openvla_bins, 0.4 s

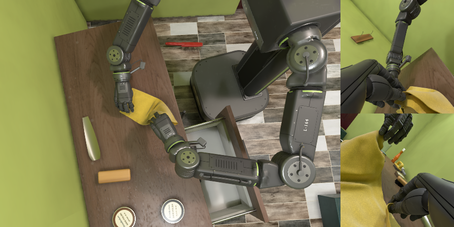R -150 -16 913, 4 66 75, 9 75 -66, 0, tips 12 37 105, 19 43 106, 3 41 106, -11 39 102, -24 39 92. L -31 16 823, -26 -23 94, 44 83 33, 0, tips 12 -35 106, 17 -44 106, 3 -43 107, -11 -38 103, -24 -39 92. Camera 1719, 1 -22 -98

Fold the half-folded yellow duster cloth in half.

128 129 128 128 128 128 0 128 128 128 128 128 128 128 128 128 128 128 128 128 128 128 128 128 128 128 128 128 2 128 128 128 128 128 128 128 128 128 128 128 128 128 128 128
